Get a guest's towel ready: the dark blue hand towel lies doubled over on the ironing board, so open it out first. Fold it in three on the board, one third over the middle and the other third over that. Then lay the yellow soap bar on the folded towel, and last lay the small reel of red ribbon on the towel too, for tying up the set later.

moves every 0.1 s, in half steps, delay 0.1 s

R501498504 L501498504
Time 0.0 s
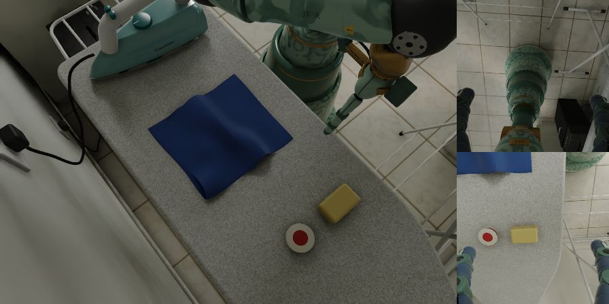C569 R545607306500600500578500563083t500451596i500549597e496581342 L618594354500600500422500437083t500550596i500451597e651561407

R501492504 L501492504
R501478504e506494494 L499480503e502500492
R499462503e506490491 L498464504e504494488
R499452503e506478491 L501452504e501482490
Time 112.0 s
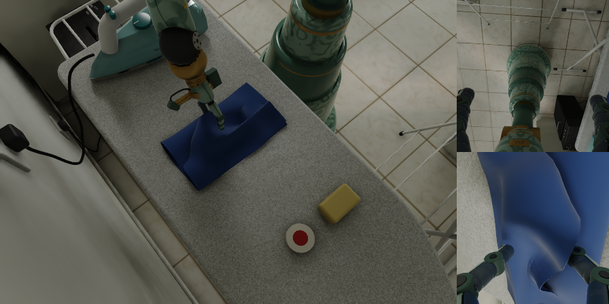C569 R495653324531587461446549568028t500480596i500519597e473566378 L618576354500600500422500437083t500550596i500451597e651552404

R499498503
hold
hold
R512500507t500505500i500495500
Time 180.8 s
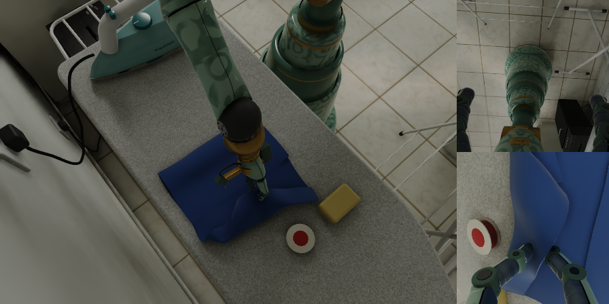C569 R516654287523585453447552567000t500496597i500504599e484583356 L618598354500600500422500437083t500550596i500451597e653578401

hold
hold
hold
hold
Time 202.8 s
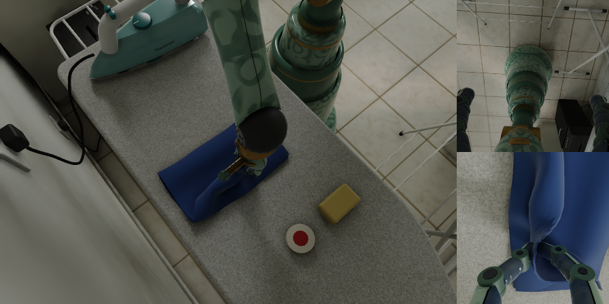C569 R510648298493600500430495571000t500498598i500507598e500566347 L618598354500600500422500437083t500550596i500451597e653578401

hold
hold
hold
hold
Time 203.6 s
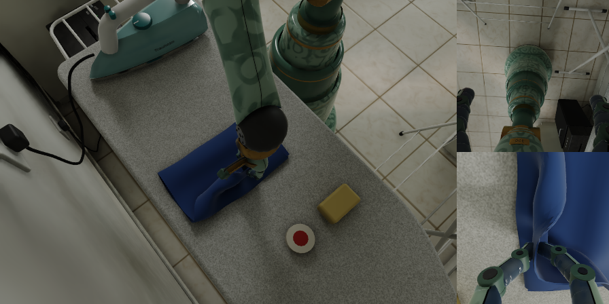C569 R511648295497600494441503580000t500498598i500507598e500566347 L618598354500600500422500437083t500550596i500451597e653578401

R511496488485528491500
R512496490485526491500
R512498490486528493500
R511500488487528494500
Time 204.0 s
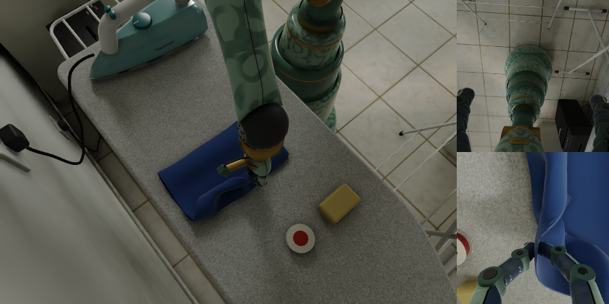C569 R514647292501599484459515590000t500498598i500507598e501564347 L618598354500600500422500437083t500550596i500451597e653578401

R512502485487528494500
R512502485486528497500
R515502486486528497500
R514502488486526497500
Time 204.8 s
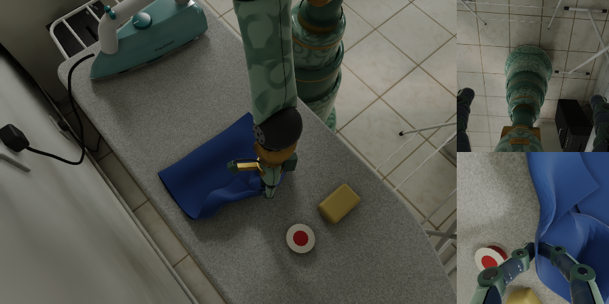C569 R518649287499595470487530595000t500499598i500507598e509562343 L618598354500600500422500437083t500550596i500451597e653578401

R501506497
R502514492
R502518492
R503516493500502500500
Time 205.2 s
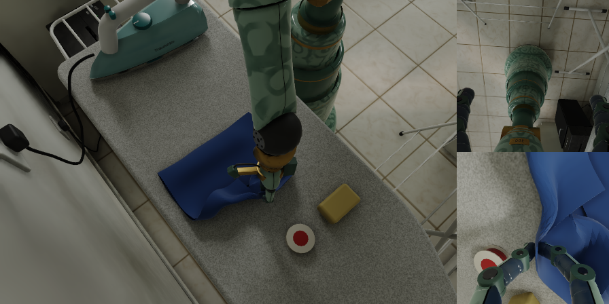C569 R518652285499595470487530595000t500499598i500507598e510564341 L618598354500600500422500437083t500550596i500451597e653578401

R502508496
hold
hold
hold
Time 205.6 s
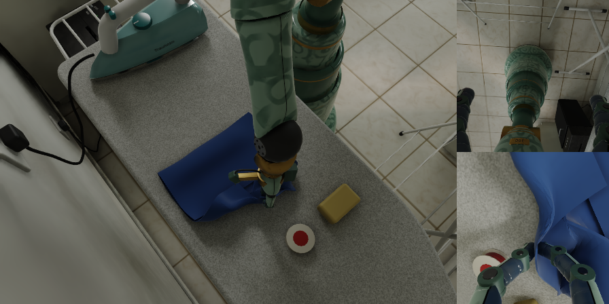C569 R518653284499595470488530595000t500499598i500507598e510566340 L618598354500600500422500437083t500550596i500451597e653578401

hold
hold
hold
Rt500520487i500473482
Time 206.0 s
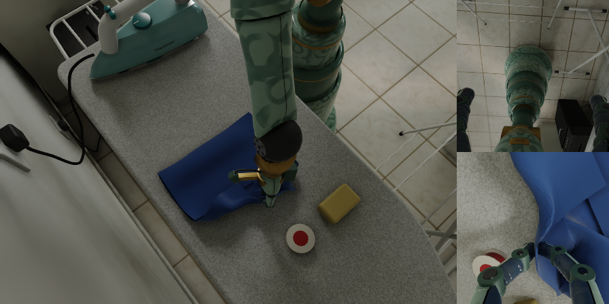C569 R518653284499595470488530595000t500499598i500507598e510566340 L618598354500600500422500437083t500550596i500451597e653578401

Rt500512492i500481488
Rt500496497i500497496
Rt500484499i500509499
Rt500483499i500511499
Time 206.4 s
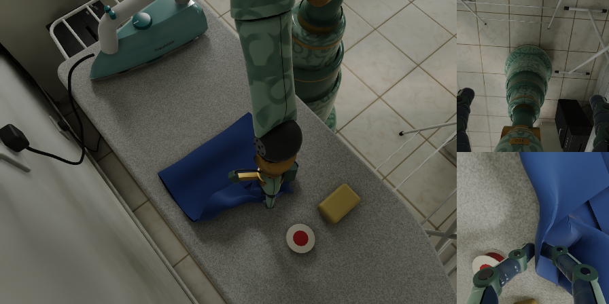C569 R518653284499595470488530595003t500494596i500508596e510566340 L618598354500600500422500437083t500550596i500451597e653578401

Rt500485500i500512500
Rt500494500i500506500
Rt500499500
Rt500501500
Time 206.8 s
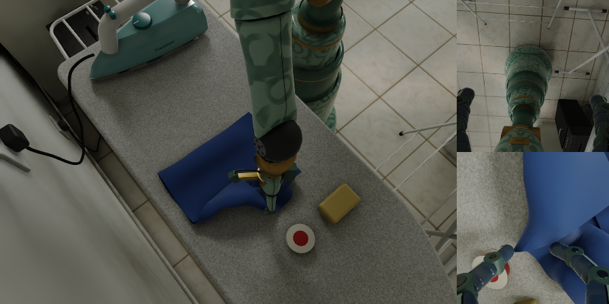C569 R518653284499595470488530595027t500480596i500518597e510566340 L618598354500600500422500437083t500550596i500451597e653578401

hold
hold
hold
hold
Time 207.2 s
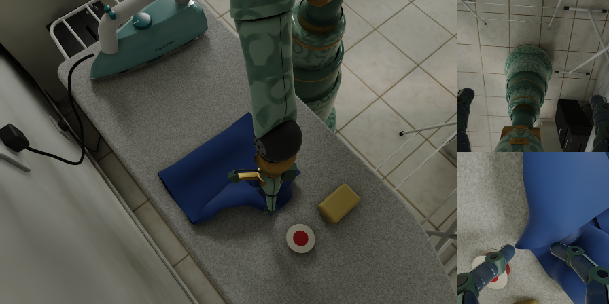C569 R518653284499595470488530595026t500481596i500518597e510566340 L618598354500600500422500437083t500550596i500451597e653578401

hold
R500478512
R499458520500498500500
R489454527500490500500
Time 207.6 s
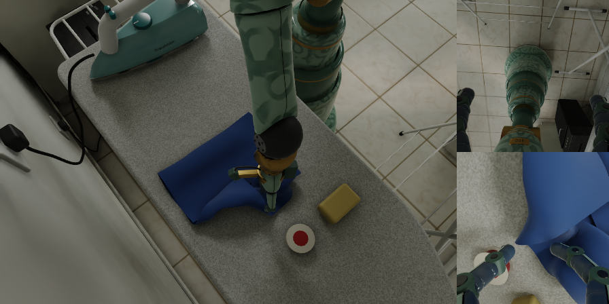C569 R518649286499595470487530595026t500481596i500518597e510562343 L618598354500600500422500437083t500550596i500451597e653578401

R476464533500484500500
R467476534500478500500
R461486532500474500500
R466492529500476500500
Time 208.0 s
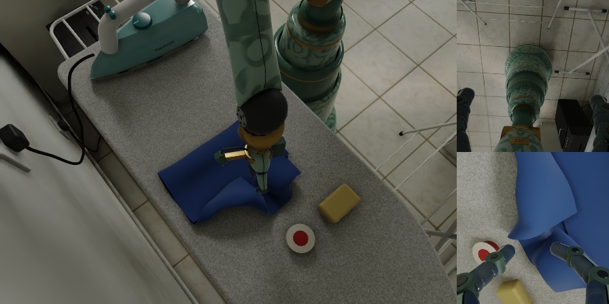C569 R511644292504595470472530591026t500481596i500518597e500560352 L618598354500600500422500437083t500550596i500451597e653578401

R475494524500482500500
R487496516500490500500
hold
hold
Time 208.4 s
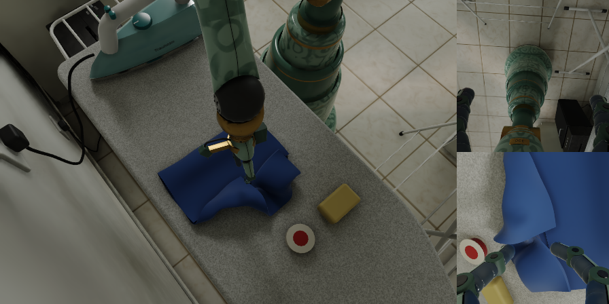C569 R508643295507595471465530589026t500481596i500518597e496561355 L618598354500600500422500437083t500550596i500451597e653578401

hold
R500506507490510499500t500498500i500502500
R500514512483522499500
R501516516480528499500
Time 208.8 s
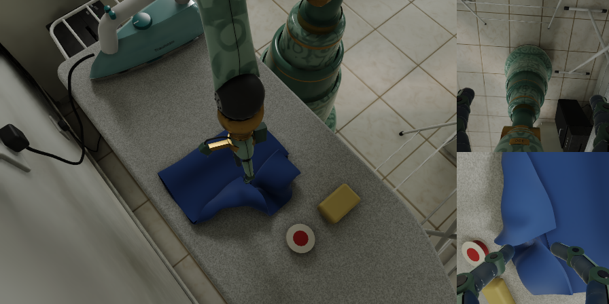C569 R508645296504593464472535589029t500480596i500519597e500558354 L618598354500600500422500437083t500550596i500451597e653578401

R501516516481528496500
R503516515481526496500
R504516514481526496500e596500446
R504516514479528497500e571514458
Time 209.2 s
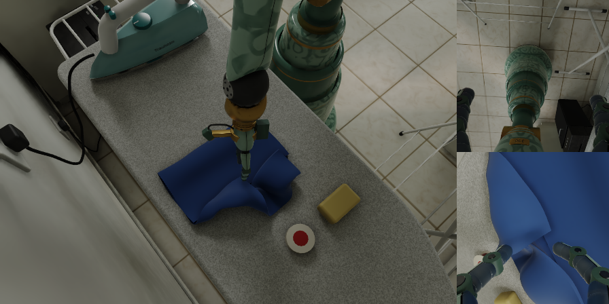C569 R508649298498587451491548587030t500479596i500520597e520554344 L618598354500600500422500437083t500550596i500451597e653578401

R500514514479526497500e547518469
R498508511487516499500e524514482
hold
hold
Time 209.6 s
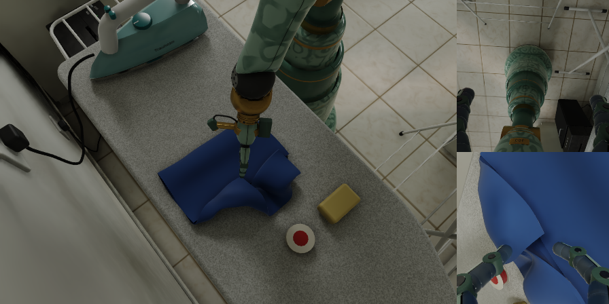C569 R508651300492582444503557582030t500479596i500520597e526556340 L618598354500600500422500437083t500550596i500451597e653578401

hold
R502510496e495512492
R505524489e488524486
R505526485e486528485
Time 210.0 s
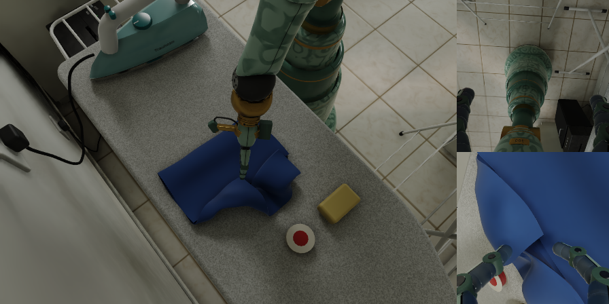C569 R509654298492582444503557582030t500479596i500520597e525558339 L618598354500600500422500437083t500550596i500451597e653578401

R502522482e485524488
R499512477e489520490
R496504472e491514494
R496498472
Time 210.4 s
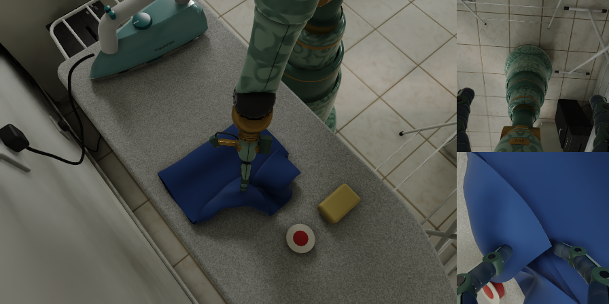C569 R508657293492582444503557582030t500479596i500520597e522562337 L618598354500600500422500437083t500550596i500451597e653578401

R495496474
R496498486
hold
hold
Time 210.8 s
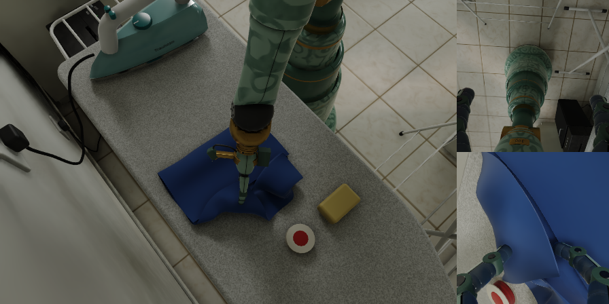C569 R508657289493582444503557582030t500479596i500520597e520564337 L618598354500600500422500437083t500550596i500451597e653578401

hold
hold
R501492504t500505500i500495500
R501488504
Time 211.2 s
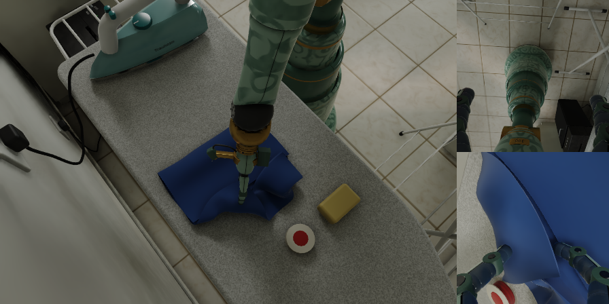C569 R508657289492582444503557582029t500480596i500519597e521563337 L618598354500600500422500437083t500550596i500451597e653578401

Rt500505500i500495500
Rt500505500i500495500
R501498504t500505500i500495500
Rt500505500i500495500
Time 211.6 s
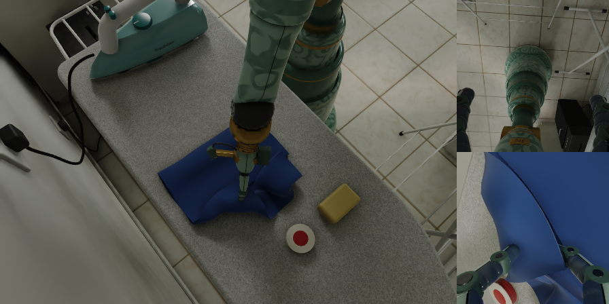C569 R508656289492582444503557582016t500487596i500513597e521563337 L618598354500600500422500437083t500550596i500451597e653578401

R501498504t500505500i500495500
Rt500505500i500495500
R501498504t500505500i500495500
R501498504t500505500i500495500
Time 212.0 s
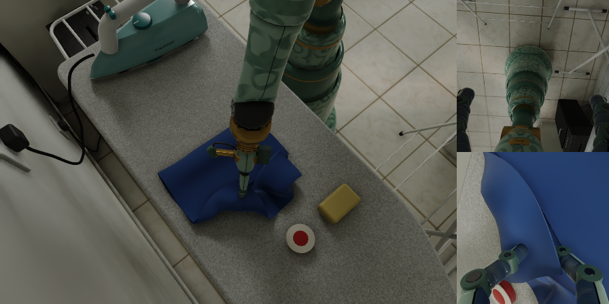C569 R508656290492582444503557582005t500492596i500508597e521562337 L618598354500600500422500437083t500550596i500451597e653578401

R501500504t500505500i500495500
R501500504t500506500i500494500
R501498504t500507499i500493499
R501498504t500508499i500491499
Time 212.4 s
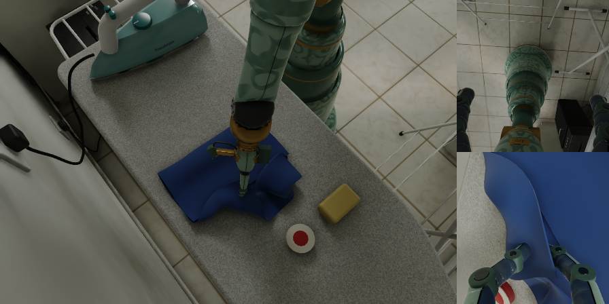C569 R508656290492582444503557582002t500494598i500508599e521563337 L618598354500600500422500437083t500550596i500451597e653578401

Rt500504498i500492497
Rt500512494i500483491
Rt500518489i500474483
Rt500522486i500471479
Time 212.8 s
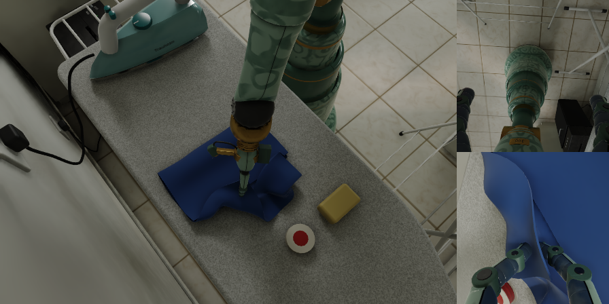C569 R508656290492582444503557582000t500496598i500504598e521563337 L618598354500600500422500437083t500550596i500451597e653578401

Rt500521487i500472481
Rt500520488
Ri500474482
hold
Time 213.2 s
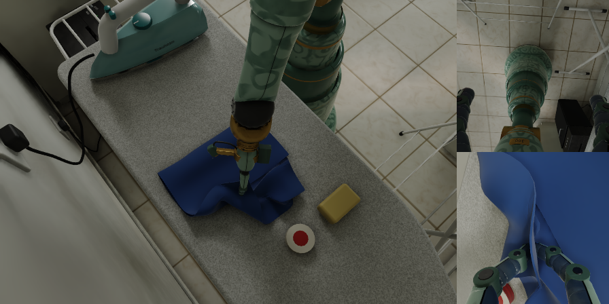C569 R508656290492582444503557582000t500497598i500503598e521563337 L618598354500600500422500437083t500550596i500451597e653578401

hold
hold
hold
hold
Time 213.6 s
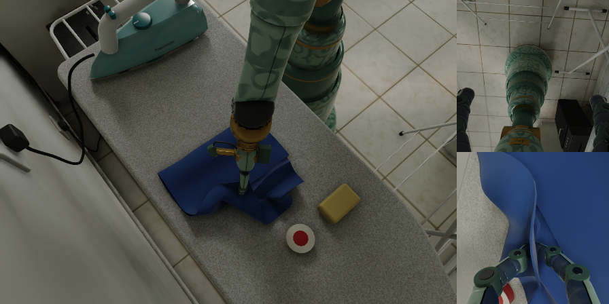C569 R508656290492582444503557582000t500497598i500503598e521563337 L618598354500600500422500437083t500550596i500451597e653578401

hold
hold
hold
R490484511500488500500
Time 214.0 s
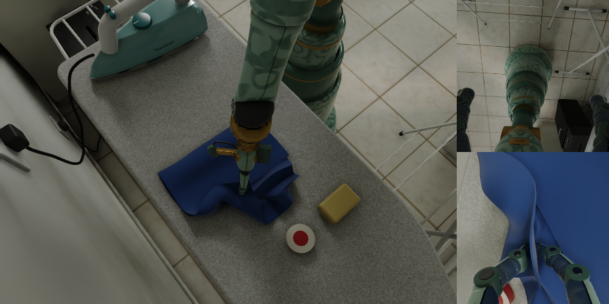C569 R508656290492582444503557582000t500497598i500503598e521563337 L618598354500600500422500437083t500550596i500451597e653578401

R480474520500478500500
R472474523500474500500
R471480521502472499500
R473486518502472499500
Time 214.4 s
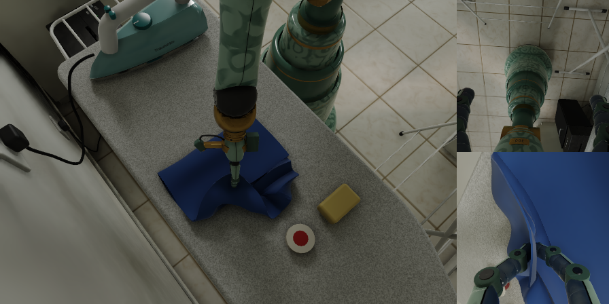C569 R503652294503583444487556582000t500497597i500503598e506560347 L618598354500600500422500437083t500550596i500451597e653578401

R475490514500472500500
R476494511500474500500
R481496510501478502500
R479496509501478502500
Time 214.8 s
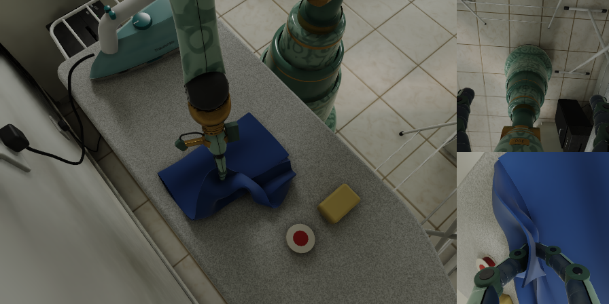C569 R498651296514583446472555578000t500497597i500503598e487567361 L618598354500600500422500437083t500550596i500451597e653578401

R479496509500474500500
R479496509500472500500
R478496507500472500500
R476498506500472500500
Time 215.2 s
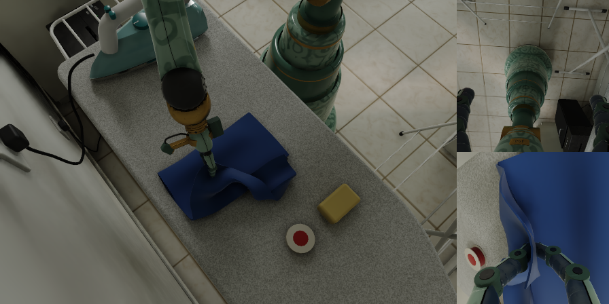C569 R493651297524584451457555572000t500497597i500503598e477580372 L618598354500600500422500437083t500550596i500451597e653578401

R476500506500472500500
R474500505500472500500
R473500503500472500500i500473481
R473502503498472501500
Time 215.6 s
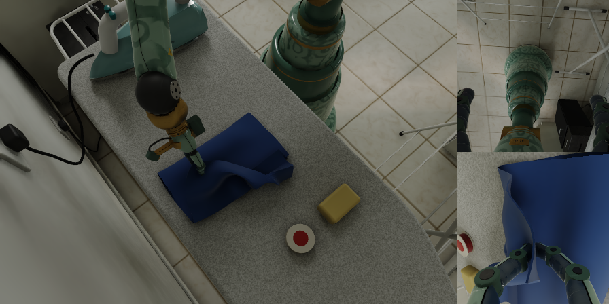C569 R487651298534584457443554561000t500498597i500503598e475588374 L618598354500600500422500437083t500550596i500451597e653578401

R475504502498472501500
R474504500500472500500
R471506500500472500500
R470510498500472500500
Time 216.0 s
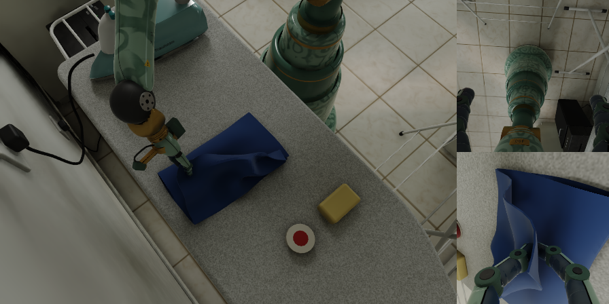C569 R481653298542584465431555547000t500498597i500503598e476594371 L618598354500600500422500437083t500550596i500451597e653578401

R472512494500474500500
R481508496498482501500
hold
R498498504
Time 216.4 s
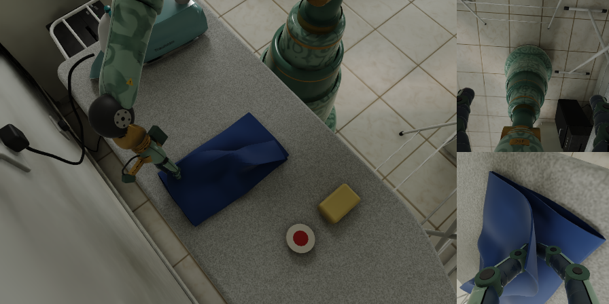C569 R477655297546584471425555538000t500498597i500503598e478597365 L618598353500600500422500437083t500550596i500451597e653578401

R499498503500500500500
hold
hold
hold
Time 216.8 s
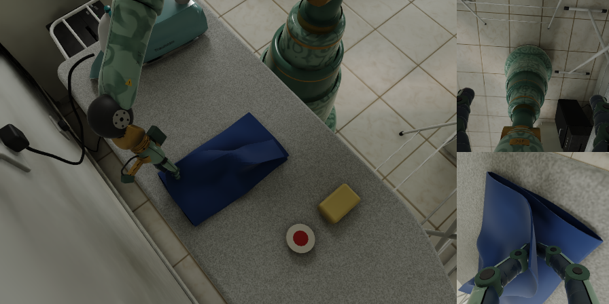C569 R477655297547584471425555538000t500498597i500504598e478597365 L618598354500600500422500437083t500550596i500451597e653578401

hold
hold
hold
hold
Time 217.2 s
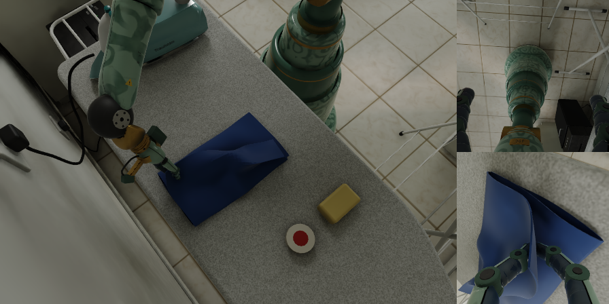C569 R477655297547584471425555538000t500498597i500504598e478597365 L618598354500600500422500437083t500550596i500451597e653578401

hold
hold
hold
hold
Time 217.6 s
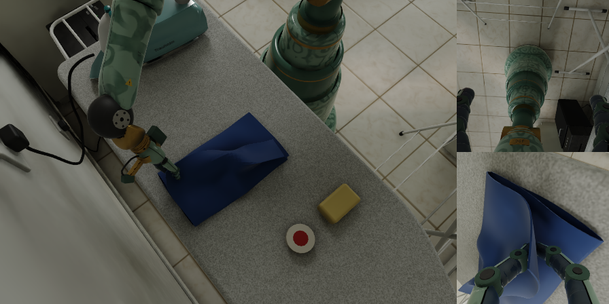C569 R477655297547584471425555538000t500498597i500504598e478597365 L618598354500600500422500437083t500550596i500451597e653578401

hold
hold
hold
hold
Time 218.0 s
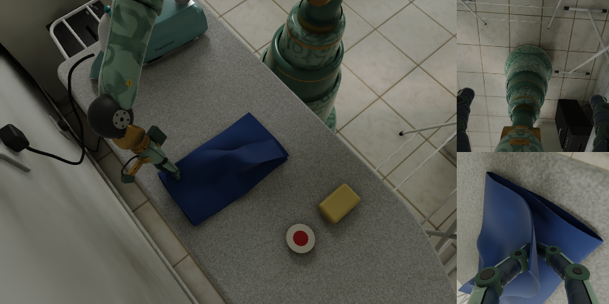C569 R477655297547584471425555538000t500498597i500504598e478597365 L618598354500600500422500437083t500550596i500451597e653578401

hold
hold
hold
hold
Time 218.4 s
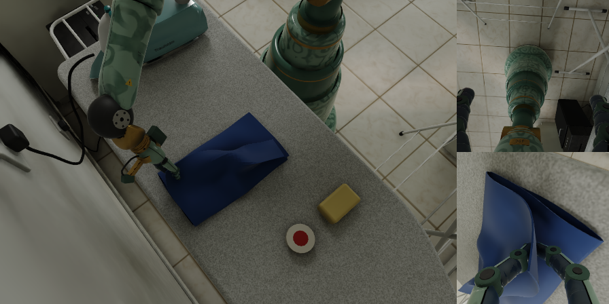C569 R477655297547584471425555538000t500498597i500504598e478597365 L618598354500600500422500437083t500550596i500451597e653578401

hold
hold
hold
hold
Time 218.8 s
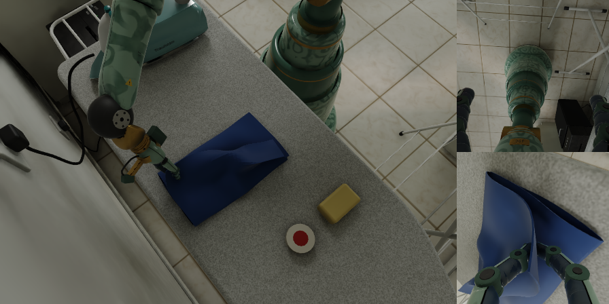C569 R477655297547584471425555538000t500498597i500504598e478597365 L618598354500600500422500437083t500550596i500451597e653578401

hold
hold
hold
hold
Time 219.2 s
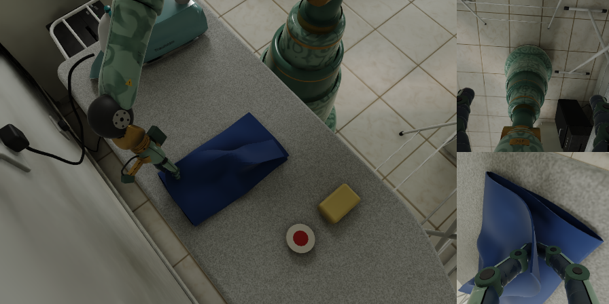C569 R477655297547584471425555538000t500498597i500504598e478597365 L618598354500600500422500437083t500550596i500451597e653578401

hold
hold
hold
hold
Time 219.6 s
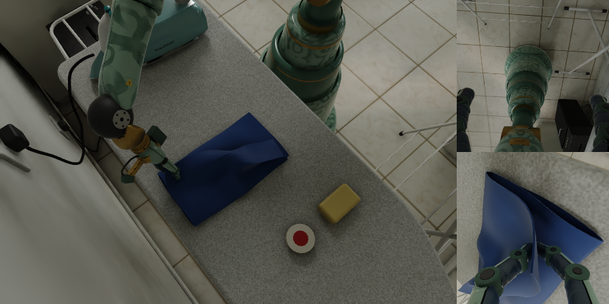C569 R477655297547584471425555538000t500498597i500504598e478597365 L618598354500600500422500437083t500550596i500451597e653578401

hold
hold
hold
hold
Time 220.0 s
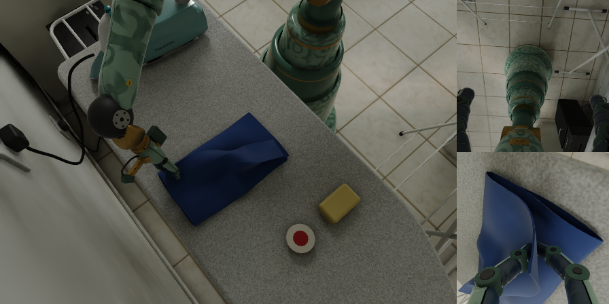C569 R477655297547584471425555538000t500498597i500504598e478597365 L618598354500600500422500437083t500550596i500451597e653578401

hold
hold
hold
hold
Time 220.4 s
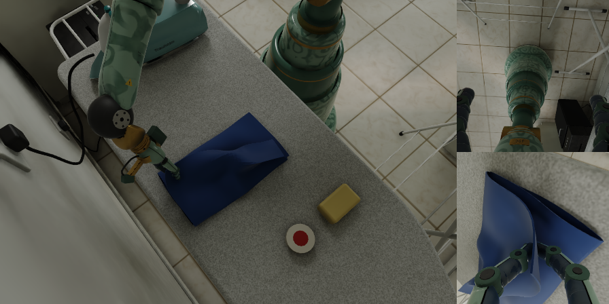C569 R477655297547584471425555538000t500498597i500504598e478597365 L618598354500600500422500437083t500550596i500451597e653578401

hold
hold
hold
hold
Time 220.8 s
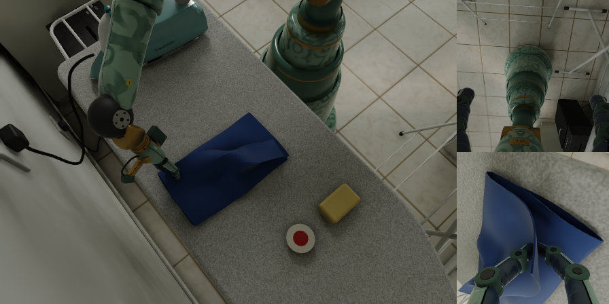C569 R477655297547584471425555538000t500498597i500504598e478597365 L618598354500600500422500437083t500550596i500451597e653578401

hold
hold
hold
hold
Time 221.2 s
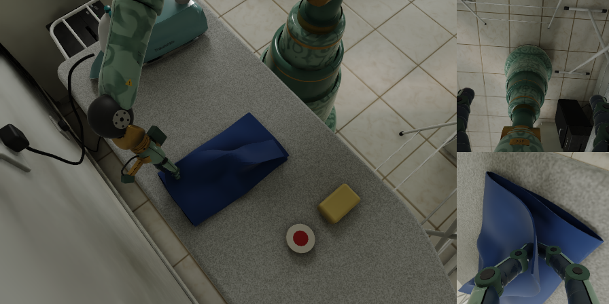C569 R477655297547584471425555538000t500498597i500504598e478597365 L618598354500600500422500437083t500550596i500451597e653578401

hold
hold
hold
hold
